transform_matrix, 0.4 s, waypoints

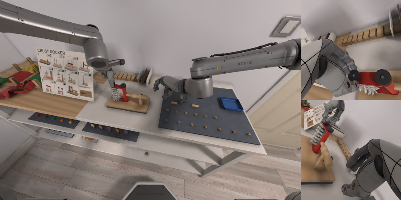R 577 -52 134, 31 28 -91, 66 62 42, 40, tips 14 23 134, 26 79 135, 7 79 136, -11 43 71. L 630 221 160, 0 0 -100, -93 -37 0, 21, tips 15 -30 134, 26 -69 136, 7 -67 135, -11 -47 60. Base. Head 0 46. Camera 136 1 530, 70 0 -72, 0 -100 0
right matrix: -0.684 0.660 0.311 0.577 0.729 0.623 0.283 -0.052 -0.007 0.420 -0.908 0.134; gripper: 0.040; thumb: 0.014 0.023 0.134; index: 0.026 0.079 0.135; middle: 0.007 0.079 0.136; ring: -0.011 0.043 0.071
left matrix: 0.367 -0.930 0.002 0.630 -0.930 -0.367 0.004 0.221 -0.003 -0.003 -1.000 0.160; gripper: 0.021; thumb: 0.015 -0.030 0.134; index: 0.026 -0.069 0.136; middle: 0.007 -0.067 0.135; ring: -0.011 -0.047 0.060
base: 0.000 0.000 0.000
head: 0.002 0.797

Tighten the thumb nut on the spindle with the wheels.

right matrix: -0.684 0.660 0.311 0.577 0.730 0.623 0.282 -0.052 -0.008 0.420 -0.908 0.134; thumb: 0.014 0.022 0.134
left matrix: 0.024 -1.000 -0.002 0.631 -1.000 -0.024 -0.001 0.221 0.001 0.002 -1.000 0.160; gripper: 0.006; thumb: 0.013 -0.048 0.129; index: 0.024 -0.058 0.133; middle: 0.006 -0.060 0.133; ring: -0.011 -0.046 0.061
head: 0.003 0.797
